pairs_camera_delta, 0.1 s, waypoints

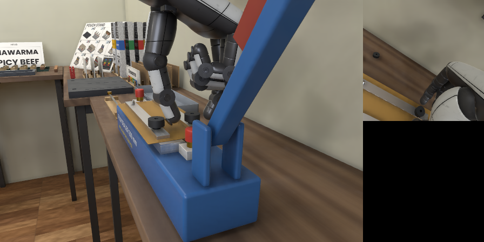R 15 -17 391, -1 95 31, 95 -9 29, 18, tips 22 38 177, 22 94 178, 9 61 105, -14 57 93, -30 55 84. Base. Camera 205, 0 -95 -31

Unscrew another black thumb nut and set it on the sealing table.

position x=-1 y=+0 z=+0 rotation rx=-0.5 ry=+13.3 rz=+4.2 grip=-1 thumb thumb_x=-1 thumb_y=+0 thumb_z=+0 index index_x=-1 index_y=+0 index_z=+1 middle middle_x=+0 middle_y=+0 middle_z=+0 ring ring_x=+0 ring_y=+0 ring_z=+0 little little_x=+0 little_y=+0 little_z=+0 | base forward=+0 left=+0 turn_left=+0.0
